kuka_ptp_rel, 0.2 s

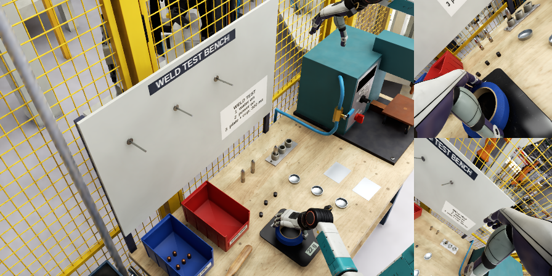R joints 124 31 -90 72 -92 87 -138, 601 -142 1597, 0 0 -100, 100 0 0, 93, tips 15 -10 122, 21 103 119, 4 105 123, -13 105 119, -28 101 98. L joints 10 30 -37 98 5 -59 43, 466 166 950, 0 0 -100, -100 0 0, 93, tips 17 12 121, 22 -102 120, 3 -105 123, -13 -103 119, -28 -97 101. Torso joints 680. Camera 63 929 2334, 51 -47 -72, -73 -68 -7

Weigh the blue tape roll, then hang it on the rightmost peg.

L: PTP_REL {A1 0.05, A2 1.14, A3 1.00, A4 4.44, A5 0.55, A6 -3.11, A7 -0.08}
L: GRIP(85.9)
L: SET_thumb({thumb_x -1.4, thumb_y 0.9, thumb_z 0.1})
